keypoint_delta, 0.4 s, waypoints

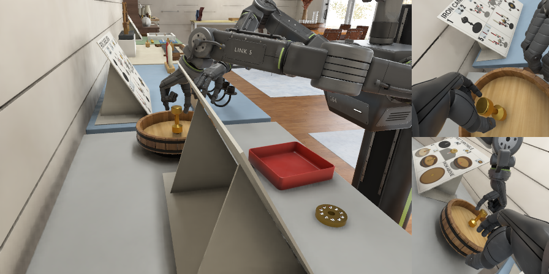R 9 259 868, -21 94 -26, -59 -34 -74, 44, tips 13 11 105, 18 67 106, 4 67 105, -11 68 102, -23 70 92. L -78 253 762, 0 100 -1, 91 0 -42, 29, tips 13 -11 105, 12 -67 105, 6 -37 62, -8 -34 56, -18 -32 50. Base. Camera 366, 0 41 91, 100 -1 0

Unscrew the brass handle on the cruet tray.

R500500500503502504497499497t499500500i500500499m500501500r500499500l500500500 L500500499494502489502500518t500500500i500500500m500500500r500500500l500500500 B500500500
